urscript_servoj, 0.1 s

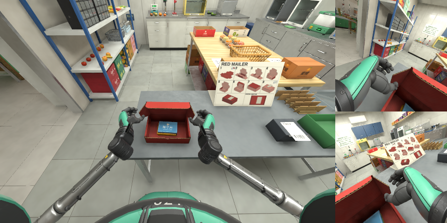R joints 3 41 -42 129 -38 -70 136, 457 -141 163, 75 39 -53, 54 -82 17, 37, tips 15 21 124, 21 73 125, 4 73 125, -13 73 122, -28 75 109. L joints -5 32 -31 127 -38 -57 125, 474 138 166, 74 -44 -51, -60 -78 -19, 37, tips 15 -21 124, 21 -73 125, 4 -73 125, -13 -73 122, -28 -75 109. Torso joints 313. Base. Head -1 45. Camera 107 -1 588, 67 -1 -74, -1 -100 0
servoj([0.0488, 0.7093, -0.7415, 2.2516, -0.6649, -1.2244, 2.3672]) # right
rq_move(158) # right
set_thumb([0.015, 0.021, 0.124]) # right
set_index([0.021, 0.073, 0.125]) # right
set_middle([0.004, 0.073, 0.125]) # right
set_ring([-0.013, 0.073, 0.122]) # right
set_little([-0.028, 0.075, 0.109]) # right
servoj([-0.0840, 0.5620, -0.5413, 2.2172, -0.6665, -0.9943, 2.1867]) # left
rq_move(158) # left
set_thumb([0.015, -0.021, 0.124]) # left
set_index([0.021, -0.073, 0.125]) # left
set_middle([0.004, -0.073, 0.125]) # left
set_ring([-0.013, -0.073, 0.122]) # left
set_little([-0.028, -0.075, 0.109]) # left
set_torso([0.313])
set_base([0.000, 0.000, 0.0000])
set_head([-0.0114, 0.7784])

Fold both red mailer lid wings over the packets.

servoj([0.0913, 0.6708, -0.7383, 2.2246, -0.6250, -1.2310, 2.3220]) # right
rq_move(157) # right
servoj([-0.0340, 0.5235, -0.5598, 2.1879, -0.6398, -1.0159, 2.1459]) # left
set_base([0.000, 0.000, -0.0001])
